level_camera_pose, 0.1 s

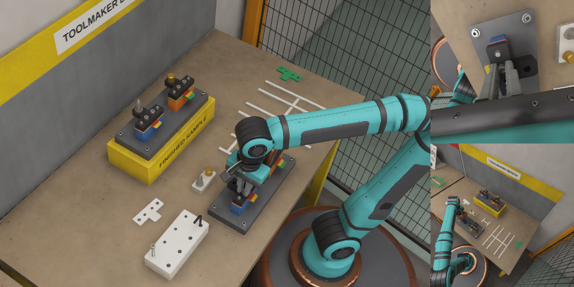R 158 1184 858, 0 100 1, -82 -1 57, 12. Camera 1292, 5 76 65, 100 -7 0
R539796465500600501418499557012

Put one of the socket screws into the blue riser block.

R540796464500600501454500589000
